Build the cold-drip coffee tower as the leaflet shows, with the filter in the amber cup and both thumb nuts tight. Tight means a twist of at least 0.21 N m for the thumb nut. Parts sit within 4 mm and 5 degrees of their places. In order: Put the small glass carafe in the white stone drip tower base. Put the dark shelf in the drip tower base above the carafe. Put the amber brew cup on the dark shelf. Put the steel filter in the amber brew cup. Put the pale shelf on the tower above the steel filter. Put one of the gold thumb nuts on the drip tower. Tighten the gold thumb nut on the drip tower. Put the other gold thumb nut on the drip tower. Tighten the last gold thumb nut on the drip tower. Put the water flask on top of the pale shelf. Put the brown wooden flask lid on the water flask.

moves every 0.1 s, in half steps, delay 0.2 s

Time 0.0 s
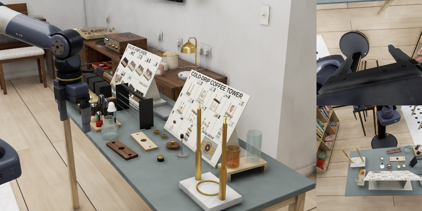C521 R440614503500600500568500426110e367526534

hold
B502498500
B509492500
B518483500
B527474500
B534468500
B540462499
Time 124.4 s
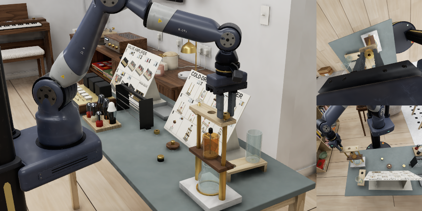C521 R549614512500600500407500463027e471527530

R498498500500582500500
R498498500500582500500
R498498500500582500500
R498498500500582500500
R498498500500582500500
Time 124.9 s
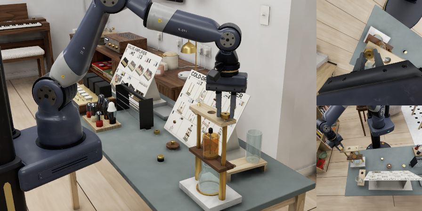C521 R548614512500600500407500537027e471527530

R498498500500582500500
R498498500500580500500
R498498500500570500500
R498498500500540500500
hold
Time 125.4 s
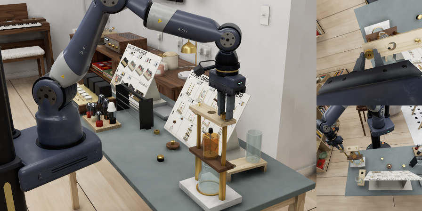C521 R548614512500600500458500591027e471527530

hold
R498498500500500500515
hold
hold
hold
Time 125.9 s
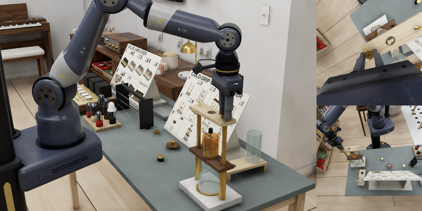C521 R548614512500600500475500597027e471527530

hold
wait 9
R498500500500492500500
R498500500500470500500
R500500500500448500500
R500498500500438500500
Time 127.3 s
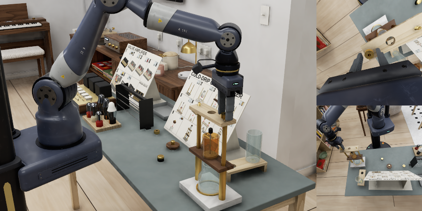C521 R548614512500600500473500596042e471527530

R498498500500438500500
R498498502500438500500
R498498502500440500500
R498498500500438500500
R498500498500438498500
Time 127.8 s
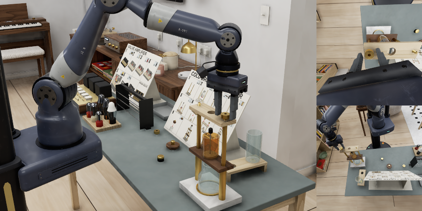C521 R548614512500600500427500568042e471527530

R498500498500438498500
R498498500500440500500
R500498502500438500500
R500500502500438500500
R498500500500438500500
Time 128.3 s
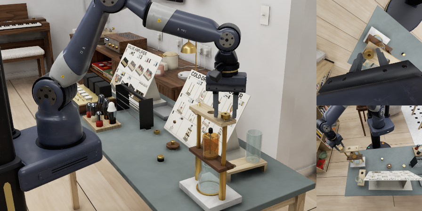C521 R548614512500600500402500517042e471526530

R498498500500438500500
R498498500500438500500
R500498500500438500500
R500500500500440500500
R498500500500438500500
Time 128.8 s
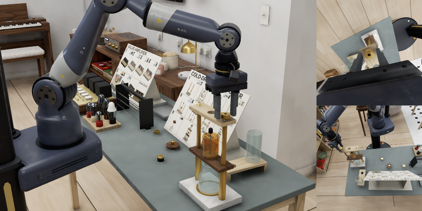C521 R549614512500600500409500460042e471526530

R498498500500438500500
R498498500500438500500
R498498500500438500500
R498500500500438500500
R498498500500440500500
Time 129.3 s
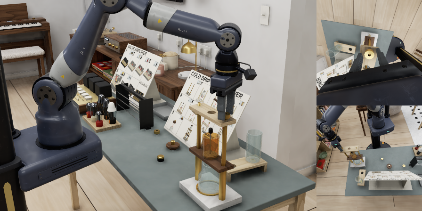C521 R549614512500600500445500416042e471527530

R498498502500440500500
R498498502500438500500
R498500500500438500500
R498500500500446498500
R498500500500470498500
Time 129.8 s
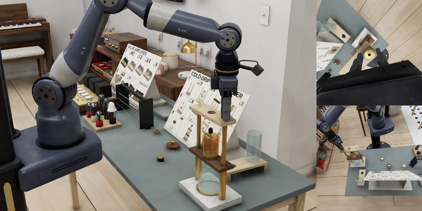C521 R549614512500600501500501400042e471527530

R498498500498490500500
hold
hold
hold
hold
